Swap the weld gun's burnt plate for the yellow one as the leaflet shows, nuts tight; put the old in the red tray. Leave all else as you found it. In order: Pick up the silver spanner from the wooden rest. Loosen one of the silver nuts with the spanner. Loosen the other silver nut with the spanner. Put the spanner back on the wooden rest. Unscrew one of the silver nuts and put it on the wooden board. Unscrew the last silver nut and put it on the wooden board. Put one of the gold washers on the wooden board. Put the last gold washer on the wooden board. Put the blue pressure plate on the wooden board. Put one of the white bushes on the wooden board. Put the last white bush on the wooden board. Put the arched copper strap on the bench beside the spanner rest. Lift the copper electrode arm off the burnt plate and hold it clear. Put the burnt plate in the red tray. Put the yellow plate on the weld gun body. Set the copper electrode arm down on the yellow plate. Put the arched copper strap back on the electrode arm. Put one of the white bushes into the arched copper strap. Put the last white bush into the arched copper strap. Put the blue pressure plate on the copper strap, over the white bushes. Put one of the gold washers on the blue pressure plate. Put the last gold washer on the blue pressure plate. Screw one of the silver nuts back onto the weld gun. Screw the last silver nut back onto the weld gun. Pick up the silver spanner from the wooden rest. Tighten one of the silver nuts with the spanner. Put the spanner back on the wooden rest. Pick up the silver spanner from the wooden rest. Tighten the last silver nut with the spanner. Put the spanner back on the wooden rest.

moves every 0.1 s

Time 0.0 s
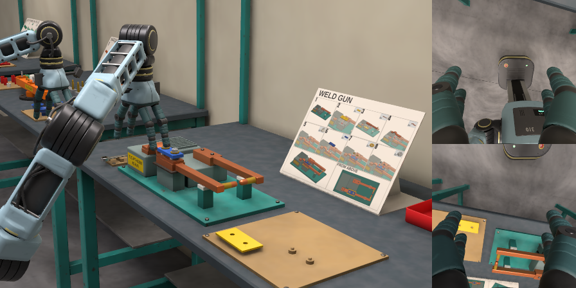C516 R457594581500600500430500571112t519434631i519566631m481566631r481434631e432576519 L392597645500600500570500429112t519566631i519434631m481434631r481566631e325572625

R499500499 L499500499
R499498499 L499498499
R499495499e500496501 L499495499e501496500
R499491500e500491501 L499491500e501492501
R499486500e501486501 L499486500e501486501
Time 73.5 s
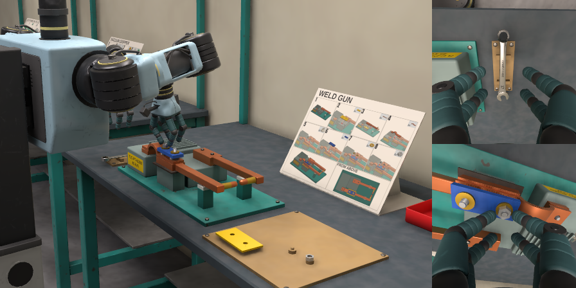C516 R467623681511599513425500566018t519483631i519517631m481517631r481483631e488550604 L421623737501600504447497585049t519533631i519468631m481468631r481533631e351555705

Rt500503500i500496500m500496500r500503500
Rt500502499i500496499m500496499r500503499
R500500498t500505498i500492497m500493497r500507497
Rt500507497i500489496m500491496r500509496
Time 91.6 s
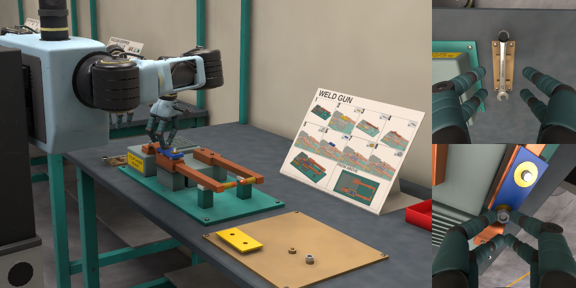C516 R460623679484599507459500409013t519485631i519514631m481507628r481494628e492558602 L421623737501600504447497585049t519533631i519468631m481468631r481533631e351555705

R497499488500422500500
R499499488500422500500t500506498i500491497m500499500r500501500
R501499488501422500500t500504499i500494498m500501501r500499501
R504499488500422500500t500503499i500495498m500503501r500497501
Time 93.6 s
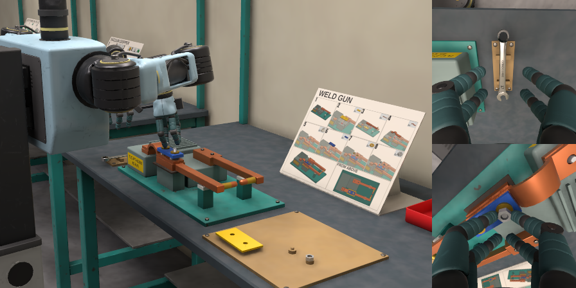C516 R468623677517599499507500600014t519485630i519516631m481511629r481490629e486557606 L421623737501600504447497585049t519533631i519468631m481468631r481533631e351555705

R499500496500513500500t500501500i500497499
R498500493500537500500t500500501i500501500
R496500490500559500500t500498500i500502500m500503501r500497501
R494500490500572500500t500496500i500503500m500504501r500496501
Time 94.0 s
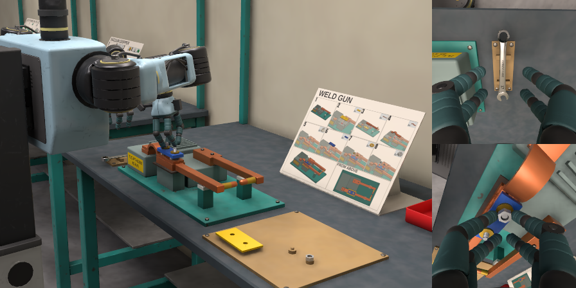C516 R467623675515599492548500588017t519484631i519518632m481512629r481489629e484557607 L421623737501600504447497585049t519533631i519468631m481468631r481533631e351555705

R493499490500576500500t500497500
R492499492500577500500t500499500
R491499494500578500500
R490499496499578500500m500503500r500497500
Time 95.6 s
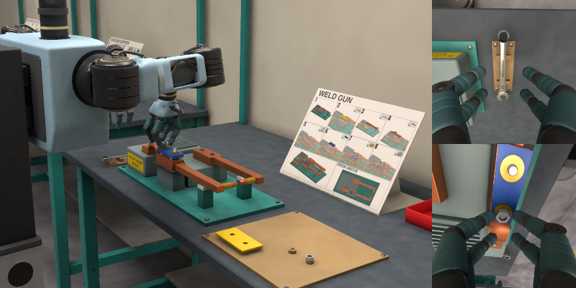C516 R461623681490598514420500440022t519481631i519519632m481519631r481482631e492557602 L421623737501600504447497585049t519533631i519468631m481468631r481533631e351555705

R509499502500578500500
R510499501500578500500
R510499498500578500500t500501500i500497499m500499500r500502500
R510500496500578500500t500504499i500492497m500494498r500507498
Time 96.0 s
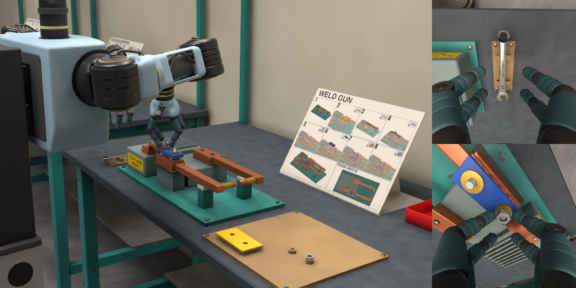C516 R465623682504599517403500525021t519481631i519518631m481518631r481482631e491553602 L421623737501600504447497585049t519533631i519468631m481468631r481533631e351554705

R507499496500551500500t500501500i500498499m500499500r500501500
R501499498500504500500t500503499i500494498m500495498r500505498
R495499500501460500500t500505498i500490497m500492497r500508497
R492499500501434500500t500507498i500487496m500489496r500511496
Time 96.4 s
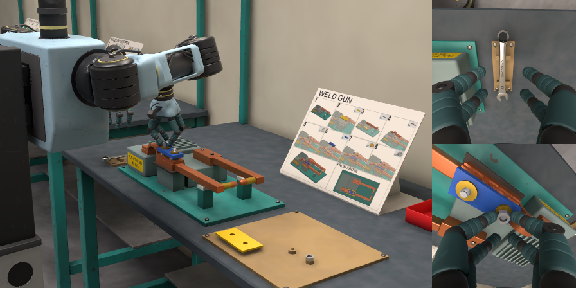C516 R465623682505599516404500528015t519484630i519515630m481512628r481489629e490552603 L421623737501600504447497585049t519533631i519468631m481468631r481533631e351554705

R490499499501425500500
R490499497500423500500t500507498
R490499496500422500500t500507498i500489496m500496499r500503499
R491499494501422500500r500503499
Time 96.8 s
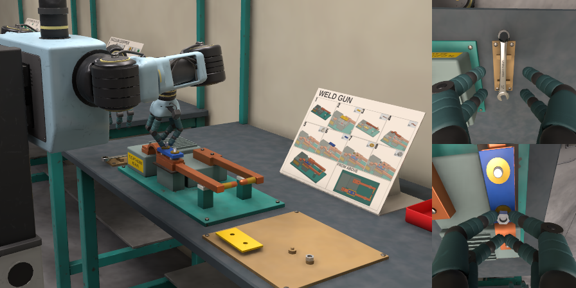C516 R462623681492599515411500454012t519485630i519513630m481507627r481494627e492556602 L422623736501600504447497585049t519533631i519468631m481468631r481533631e351554705

R492499492501422500500
R493499490501422501500
R494499489500422500500
R496499488500422500500
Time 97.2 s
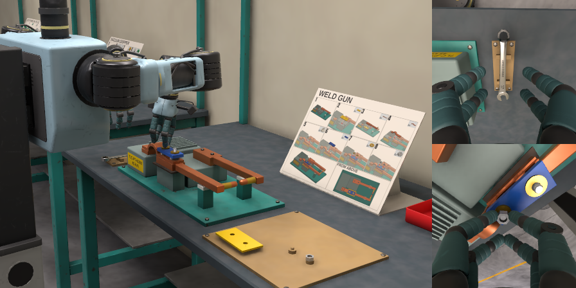C516 R460623678483599502491500400012t519485630i519513630m481507627r481493627e491559603 L422623737501600504447497585049t519533631i519468631m481468631r481533631e351554705

R498499488500422500500
R500499488500421500500
R502499488500421500500
R504499489500421500500
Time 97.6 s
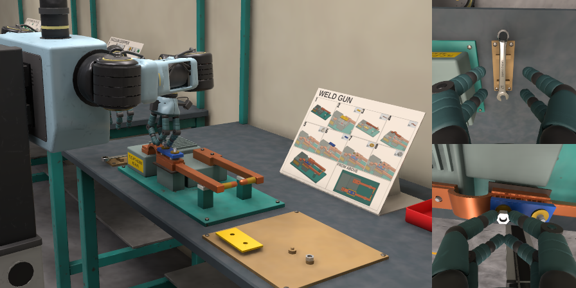C516 R461623675488599488572500431012t519485630i519513630m481507627r481493627e486560606 L421623737501600504447497585049t519533631i519468631m481468631r481533631e351554705

R506499491499422500500
R507499492499422500500
R508499494499422500500
R509499496500422499500
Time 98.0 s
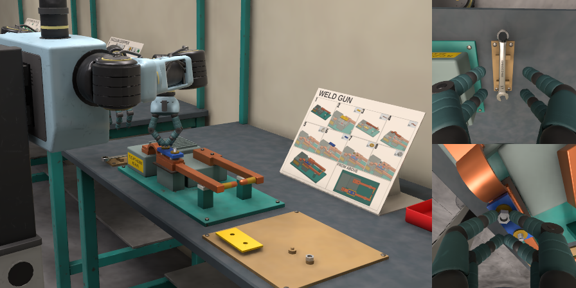C516 R464623674502599483599501513013t520485630i519514630m481507627r481493627e482559608 L421623737501600504447497585049t519533631i519468631m481468631r481533631e351554705

R509499499500422499500
R509499501500422499500i501487495
R508500503500422499500
R506500505500422499500
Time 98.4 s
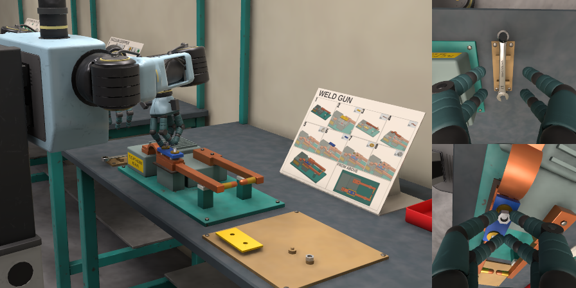C516 R467623676514599492552500585013t519486630i519515630m481507627r481493627e483557608 L421623737501600504447497585049t519533631i519468631m481468631r481533631e351554705

R505499504500435499500i501487495
R504499502499459499500t499506498i501487495
Ri501487495
R502500498500494500500i501487495
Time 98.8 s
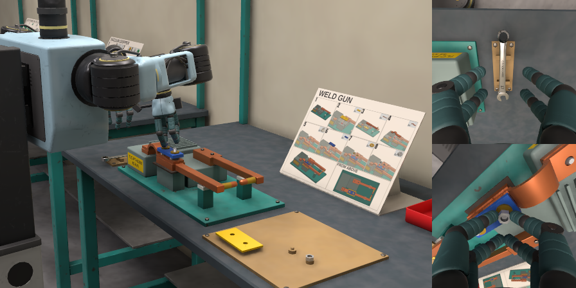C516 R467622677517599499508500600013t519486630i519515631m481507627r481493627e485556607 L421623737501600504447497585049t519533631i519468631m481468631r481533631e351554705

Ri502487495
R502500497500500500500i502487495m500497499
Ri502487495
Ri502487495
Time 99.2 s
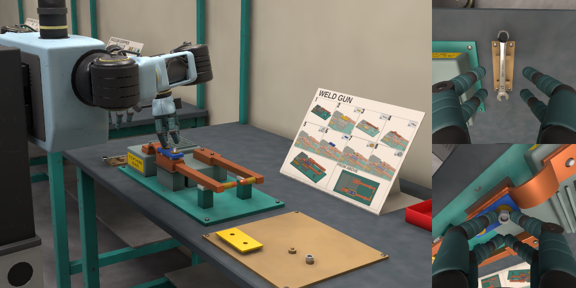C516 R467622677517599499507500600013t519486630i519515631m481507627r481493627e485556607 L421623737501600504447497585049t519533631i519468631m481468631r481533631e351554705

R502500497500505499500t500504498i501490496m500498499r500503499
R501500494500525500500t500502500i500497499m500499500r500501500
R500500491500549500500t500499500i500501500m500501500r500499500
R498500489500567500500t500497500i500503500m500503500r500497500
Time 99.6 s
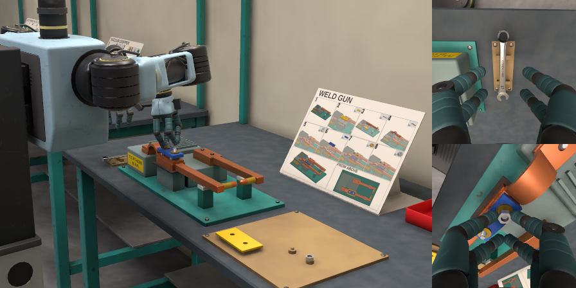C516 R467623676515599494538500593016t519485630i519517631m481507628r481492628e484557607 L421623737501600504447497585049t519533631i519468631m481468631r481533631e351554705

R496500489500576499500
R493499490500578499500
R490499492499578500500m500504501r500496501
R489499495499578500500m500506502r500494502
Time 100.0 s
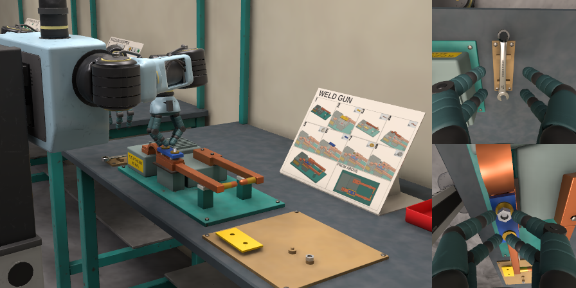C516 R465623673505599484596500529019t519482630i519518631m481511628r481489628e482558608 L421623737501600504447497585049t519533631i519468631m481468631r481533631e351554705

R490500497500578500500t500499501m500507503r500493503
R490499500500578500500
R491499501500578500500
R491499504500578500500m500503500r500498500
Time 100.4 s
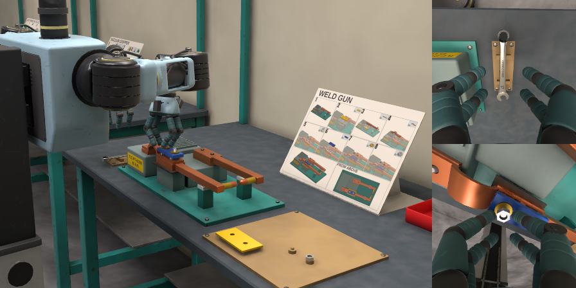C516 R461623674490599486582500443021t519481631i519518631m481516630r481484631e484560607 L421623737501600504447497585049t519533631i519468631m481468631r481533631e351554705

R493499505500578500500m500502500r500498500
R494499507500578500500
R497499508500578501500m500501501
R499499509500578501500
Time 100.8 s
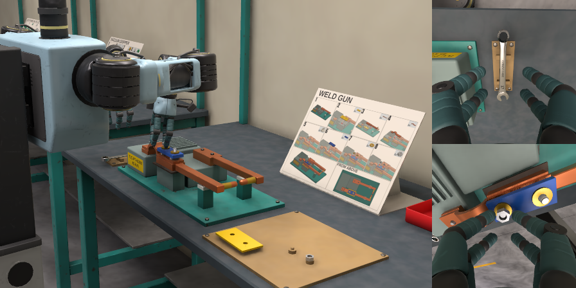C516 R459622677483599499508500400021t519481631i519518631m481518631r481482631e489560604 L421623737501600504447497585049t519533631i519468631m481468631r481533631e351554705

R501500508500578501500
R503500507500578501500
R505499507500578501500
R507499505500578500500t499500500
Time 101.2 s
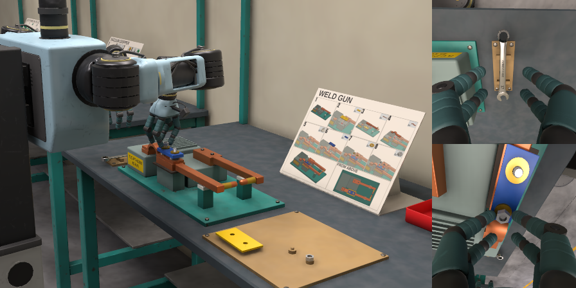C516 R461623681488599512427500432021t519481631i519518631m481519631r481482631e492558602 L421623737501600504447497585049t519533631i519468631m481468631r481533631e351554705

R508499504500578500500e497484502
R509499501500578500500
R510499500501578500500t500504500i500496501m500496500r500504501
R510499497501578500500t500504499i500496499m500494498r500504499
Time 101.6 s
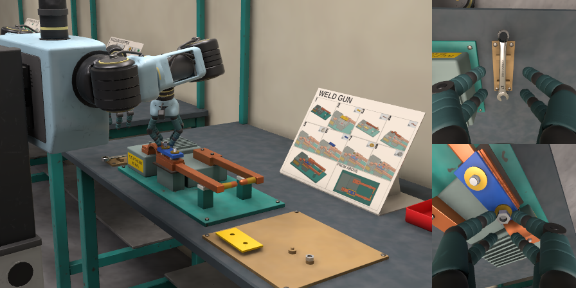C516 R464623682503599517401500514018t518483631i519517631m481517631r481483631e491553602 L421623737501600504447497585049t519533631i519468631m481468631r481533631e351555705

R509499496501570500500t500503500i500497500m500497500r500503500
R504499497500529500500t500502499i500496499m500496499r500503499
R497499499500481500500t500505498i500492497m500493497r500507497
R493499500500444500500t500508497i500488495m500488495r500511496
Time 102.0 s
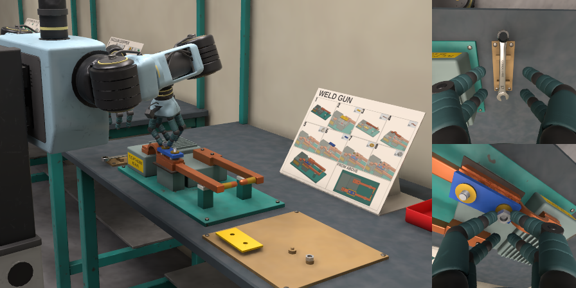C516 R465623682507598516408500538013t518485630i519515631m481511629r481488629e490551603 L421623737501600504447497585049t519533631i519468631m481468631r481533631e351555705

R491499500500428500500m500490496
R490499498500423500500t500508498i500488496r500507498
R490499496500422500500
R490499493501422500500i500489496m500497499r500503499
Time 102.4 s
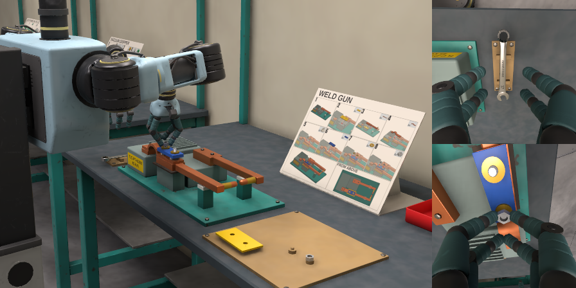C516 R462623682494599516407500464012t518486631i519514631m481506628r481493628e492555602 L421623737501600504447497585049t519533631i519468631m481468631r481533631e351555705

R491499491501422500500t500506498i500491497m500498500r500501500
R493499490500422501500t500505498i500494498m500501501r500499500
R495499489500422500500t500503499i500496499m500503501r500497501
R497499488500422500500i500498499m500504501r500496501
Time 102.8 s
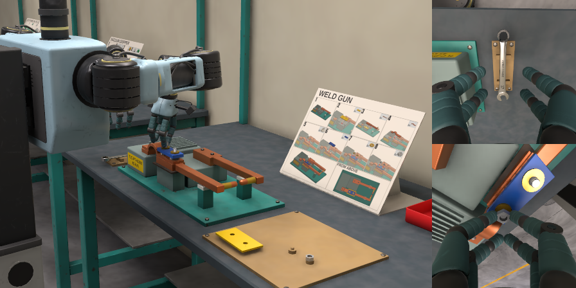C516 R460622679483599503480500402013t519485631i519514631m481508629r481491629e491559603 L421623737501600504447497585049t519533631i519468631m481468631r481533631e351555705

R499499487501422500500t500502499i500498499m500504501r500496501
R501499487500422500500i500499499m500503501
R504499488500422500500t500504499i500496499m500500501r500499500
R506499490500422500500t500507498i500492498m500495499r500505499
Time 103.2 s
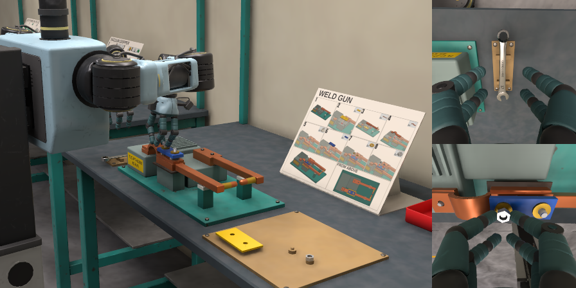C516 R460622675487599489564500423014t519484631i519515631m481511630r481488629e487560606 L421623737501600504447497585049t519533631i519468631m481468631r481533631e351555705

R508499491500422500500t500509497i500489496m500492497r500508497
R509499493500422500500
R510499495500422499500t500506498i500492497m500498499r500502499
R510499498500422499500t500504499i500494498m500502501r500498501
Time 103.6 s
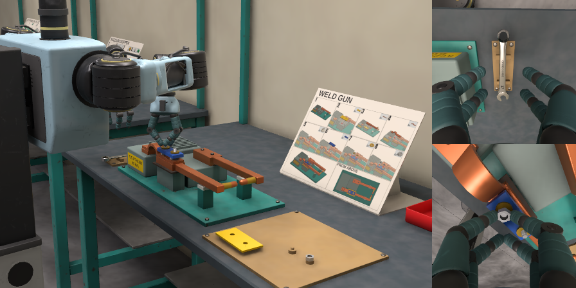C516 R464622673500599483600500501013t519486631i519515631m481506628r481493628e483559608 L421623737501600504447497585049t519533631i519468631m481468631r481533631e351555705

R510499500500422499500t500503499i500496498m500503501r500496501
R509499502500422500500t499502500i501497499m500504502r500496502
R508499504500422500500t499501499i501498499m500504501r500496501
R506499506500422500500t500501500i501497499r500497501
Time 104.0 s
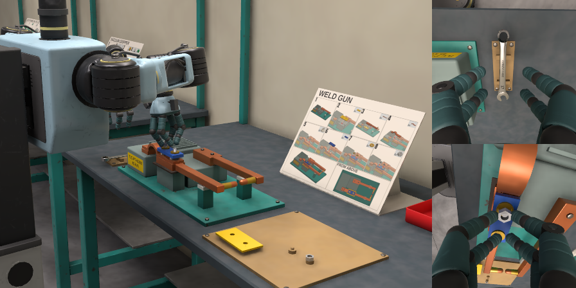C516 R467622675513599489562500579014t518486631i519516631m481510630r481489630e483558608 L421623737501600504447497585049t519533631i519468631m481468631r481533631e351555705

R504499507500426499500m500503501r500497501
R502499505500447499500t500502500i501494499m500499500r500501500
R501499502500471500500t500504499i501492498m500496499r500504499
Ri501493498m500497499r500503499
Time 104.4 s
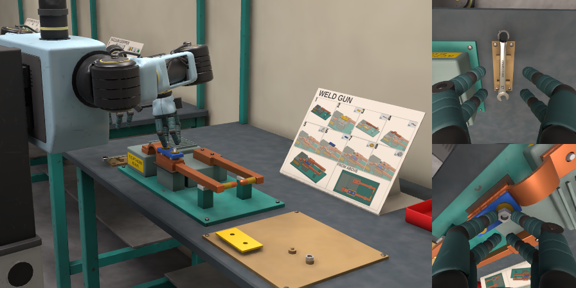C516 R468622677518598498509500600013t519486631i519515631m481510630r481489630e485556607 L421623737501600504447497585049t519533631i519468631m481468631r481533631e351555705

Rt500503499i501494498
Rt500502499i501496498m500501500r500499500
Ri501496499m500502501r500498501
Rt500505498i501491497m500497499r500503499
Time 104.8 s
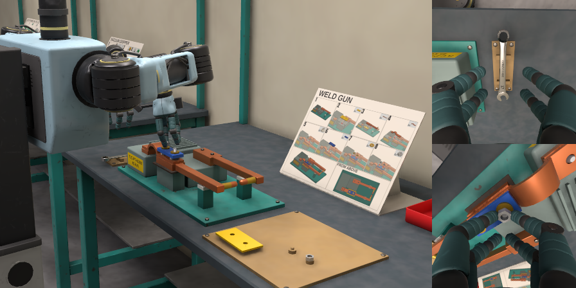C516 R468622677517598498508500600014t519486631i519516631m481510630r481489630e485556607 L421623737501600504447497585049t519533631i519468631m481468631r481533631e351555705

Rt500510496i501483493m500489495r500511495
Rt500515493i501475488m500481490r500519490
Rt500515493i501475488
Ri501475488
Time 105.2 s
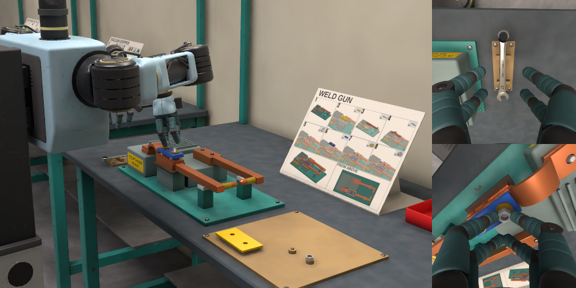C516 R468622677517598498508500600011t519487630i519515631m481505628r481494628e485556607 L421623737501600504447497585049t519533631i519468631m481468631r481533631e351555705

Ri501475488
Rt500514494i501475488
hold
R500498498
R500496498
R500492498
R500487498
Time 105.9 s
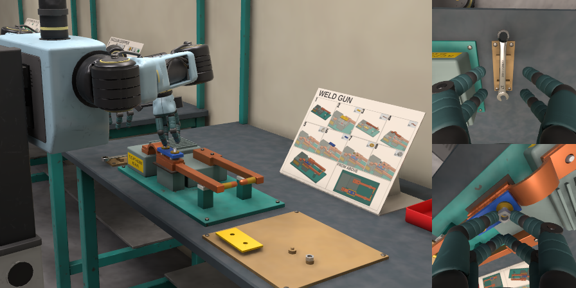C516 R468621677517599498508500600011t519487630i519514631m481505628r481494628e485556607 L421623737501600504447497585049t519533631i519468631m481468631r481533631e351555705

R505483489500502500500
R515481474500506500500
R526484457500515500500
R536490442500528500500
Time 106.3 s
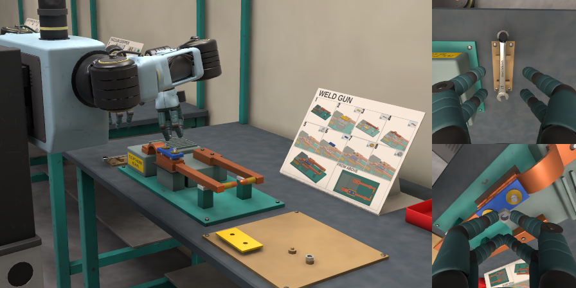C516 R472616671517598498514500599011t519487630i519514631m481505628r481494628e492552601 L421623737501600504447497585049t519533631i519468631m481468631r481533631e351555705

R541495433500539500500
R543498430499545500500
R543499429499547501500i501475487
R543500429499548501500
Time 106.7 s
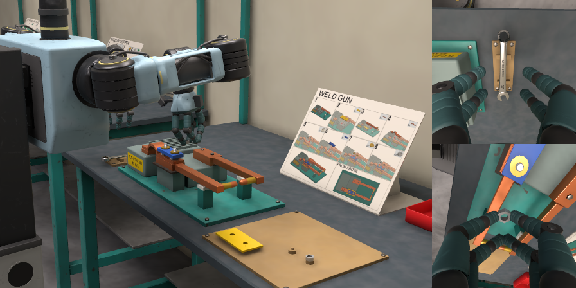C516 R485615649514599492557499582011t519487630i519514631m481505628r481494628e507550584 L421623737501600504447497585049t519533631i519468631m481468631r481533631e351555705

R543501428499548501500
R543501428498548500500e523498432
R543500428498548500500e517499429
R543500428498548500500e510499429
